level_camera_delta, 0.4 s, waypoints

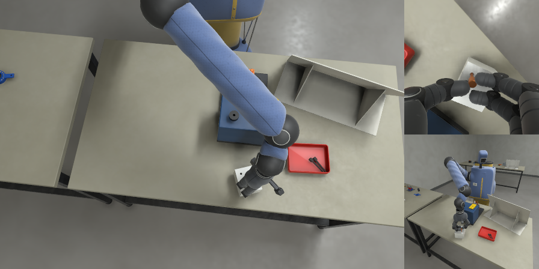R 174 1099 205, 0 100 -1, -82 -1 -57, 2, tips 0 -14 159, 15 14 161, -15 7 159. Base. Camera 1192, -1 95 32, 100 1 0

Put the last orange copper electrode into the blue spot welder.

R500421510500500500498t500502499i500496498m500500500 B500500500
